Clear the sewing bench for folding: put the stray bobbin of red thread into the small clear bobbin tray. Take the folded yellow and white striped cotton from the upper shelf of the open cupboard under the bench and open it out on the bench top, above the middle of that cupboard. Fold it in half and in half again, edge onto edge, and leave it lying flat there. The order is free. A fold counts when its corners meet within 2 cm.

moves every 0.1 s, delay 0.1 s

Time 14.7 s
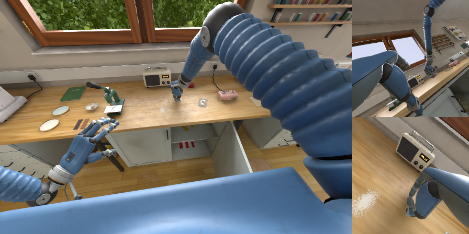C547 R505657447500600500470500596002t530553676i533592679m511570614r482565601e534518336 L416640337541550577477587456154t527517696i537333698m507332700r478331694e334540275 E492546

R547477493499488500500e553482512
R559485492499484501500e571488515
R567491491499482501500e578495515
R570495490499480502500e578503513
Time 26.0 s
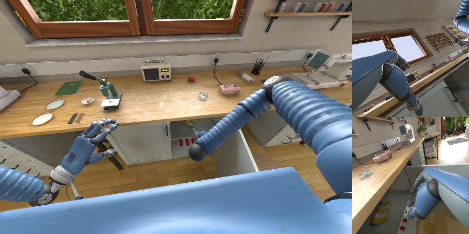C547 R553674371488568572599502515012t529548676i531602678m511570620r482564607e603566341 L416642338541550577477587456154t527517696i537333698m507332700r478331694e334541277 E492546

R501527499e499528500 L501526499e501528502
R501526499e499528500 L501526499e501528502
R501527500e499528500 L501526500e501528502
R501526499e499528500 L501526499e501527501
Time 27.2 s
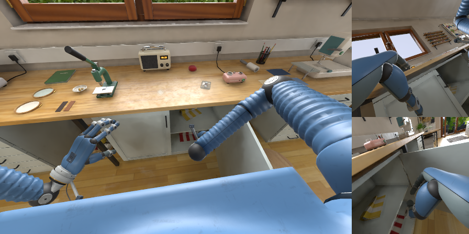C547 R553674371488568572599502515012t529548676i531602678m511570620r482564607e603566342 L416642338541550577477587456154t527517696i537333698m507332700r478331694e334541277 E492546

R501526499e499528500 L501526500e501528502
R501527499e499529500 L501527499e501528502
R501528499e499530500 L501528499e501529502
R501528499e500530500 L501528499e501530501
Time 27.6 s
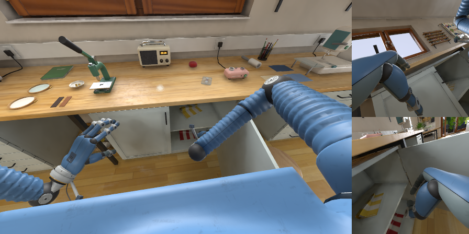C547 R553674371488568572599502515012t529548676i531602678m511570620r482564607e603566342 L416642338541550577477587456154t527517696i537333698m507332700r478331694e334541277 E492546

R501529499e499531500 L501528499e501530501
R500527500e500530500 L501527500e500529500
R500525500e501528500 L500524500e500526500
R500520500e501523500 L500519500e500521499
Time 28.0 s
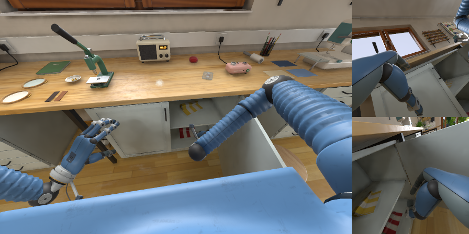C547 R553674371488568572599502515012t529548676i531602678m511570620r482564607e603566342 L416641338541550577477587456154t527517696i537333698m507332700r478331694e334541277 E492546

R501514499e501517500 L501513499e500516500
R501508499 L501508499
hold
hold
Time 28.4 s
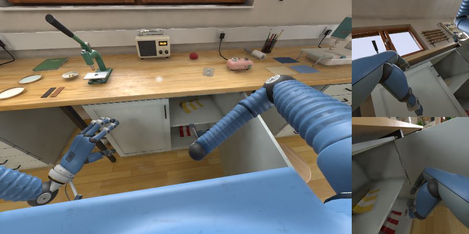C547 R553673371488568572599502515012t529548676i531602678m511570620r482564607e603566342 L416640338541550577477587456154t527517696i537333698m507332700r478331694e333540276 E492546

hold
L501499499
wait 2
Ri500501501
Rt500493508i498510510
Rt499473520i495532521
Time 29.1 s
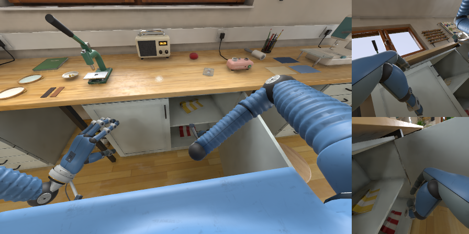C547 R553673371488568572599502515012t529548676i531602679m511570620r482564607e603566342 L416640338541550577477587456154t527517696i537333698m507332700r478331694e333541276 E492546

Rt501453521i496546518
Rt500448510i498547506
Rt498466500i500526499
Ri500513497
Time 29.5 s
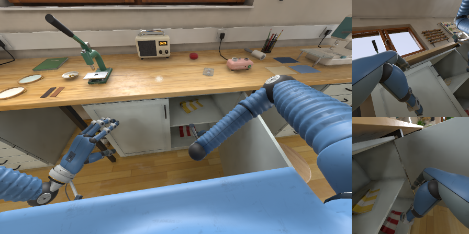C547 R553673371488568572599502515085t530500699i526654700m511570620r482564607e603566342 L416640338541550577477587456154t527517696i537333698m507332700r478331694e333541276 E492546

Rt498493499
hold
hold
hold
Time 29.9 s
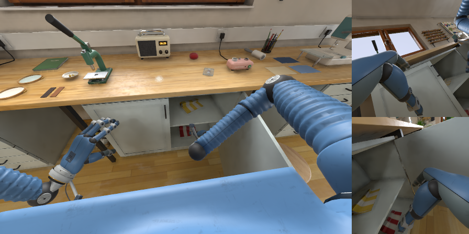C547 R553673371488568572599502515109t527483696i526667698m511570620r482564607e603566342 L416640338541550577477587456154t527517696i537333698m507332700r478331694e333541276 E492546

R500501510499499500500t500503501i501497501
R500503522498497501500t500511501i500489502
R500507539497495501500t500514502
R500509551496493502500t500512501i500487501
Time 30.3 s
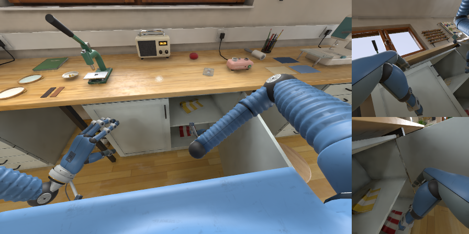C547 R553674375487569571599502516097t527491698i526658699m511570620r482564607e604565342 L416641338541550577477587456154t527517696i537333698m507332700r478331694e333541276 E492546

R500510559495492502500t500511500i500487500
R500510563495491502500t500510500i500488500
R499509564496491501500t500510500i500489500e509487499
R499508564498491500500t500510500i500488500
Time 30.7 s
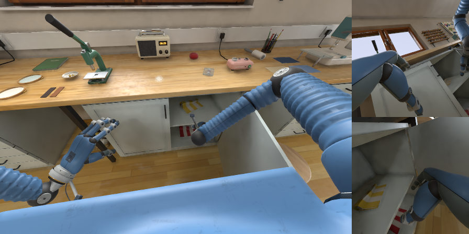C547 R553678393480572567597505524075t527505698i526642700m511570620r482564607e607559342 L416640338541550577477587456154t527517696i537333698m507332700r478331694e333541276 E492546

R498508564502491499500t500509500i500488500
R497508563506491498500t500509500i500489500
R496511562509491497500t500509500i500495500
R496513561510491497500t500509500i500495500
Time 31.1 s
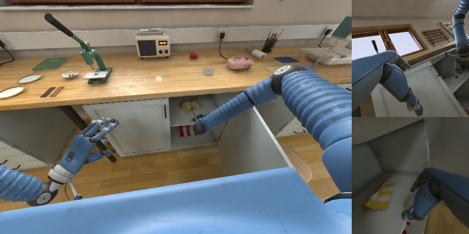C547 R552681414474571566594503534055t527517698i527627700m511570620r482564607e607557342 L416640338540550577477587456154t527517696i537333698m507332700r478331694e333540276 E492546

R496514561507491498500t500499500
R497513562504491499500t500508499i501486499m500500497r500501497
R498511563500491499500t500503500i500499500m500501500r500501500
R498509564498491500500t500501500i500502500r500500501
